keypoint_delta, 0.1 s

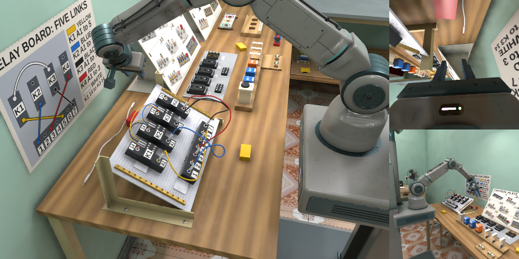R -194 540 933, 12 77 62, -98 -2 22, 36. Base. Camera 708, -1 64 77, 100 1 0

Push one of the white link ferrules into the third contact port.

R474558515500489512499490510 B500500500
